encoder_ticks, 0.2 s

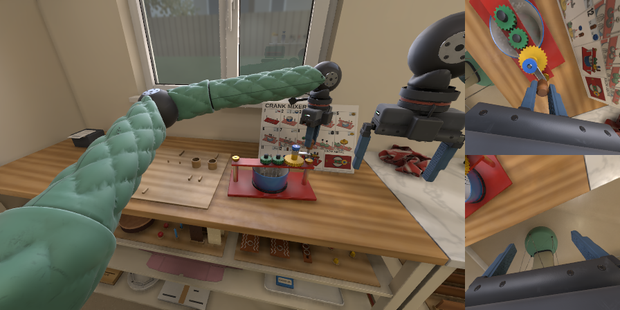R joints 114 49 -85 125 -64 99 -101, 556 -149 261, 0 0 -100, 0 -100 0, 110. L joints 101 26 -85 93 100 -99 -50, 791 -3 194, 0 0 -100, 88 -47 0, 22. Torso joints 505. Base. Camera 148 32 461, 82 33 -48, 37 -93 0
3343,2601,1077,3474,1316,3172,903,110,3200,2339,1078,3103,3187,925,1482,22,505,0,0,2048

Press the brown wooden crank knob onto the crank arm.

3342,2601,1077,3475,1315,3171,904,110,3198,2340,1072,3106,3186,931,1483,14,506,0,0,2048
